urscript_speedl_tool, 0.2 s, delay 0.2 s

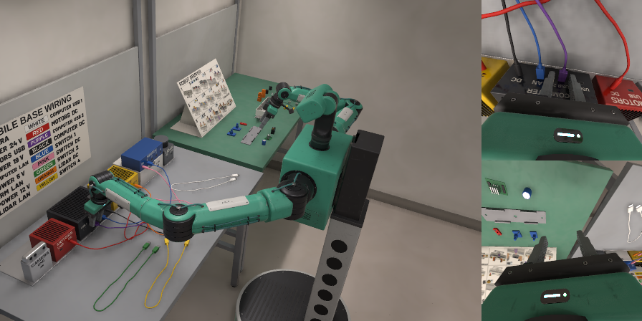R 203 1004 1979, -41 91 3, -7 0 -100, 60. L -462 1120 1264, -23 97 9, -39 0 -92, 29. Base. Camera 1178, 5 53 85, 100 -9 0

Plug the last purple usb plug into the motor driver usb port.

speedl(in_tool([-0.002, 0.000, 0.001, 0.00, 0.00, 0.00]), a=5) # right
rq_move(115) # right
speedl(in_tool([0.051, -0.023, -0.110, 0.03, 0.00, 0.13]), a=5) # left
rq_move(201) # left
set_base([0.000, 0.000, 0.00])
